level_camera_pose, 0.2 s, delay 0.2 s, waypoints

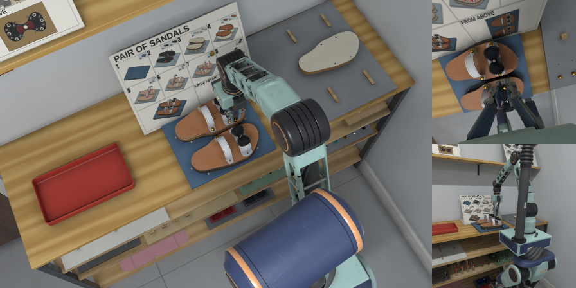R -10 1308 659, 0 100 0, 90 0 44, 12. Base. Camera 1428, -5 92 40, 100 5 0
R498827415500600500590500544012 B500500500

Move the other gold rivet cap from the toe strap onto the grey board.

R510825421501600501590499544006
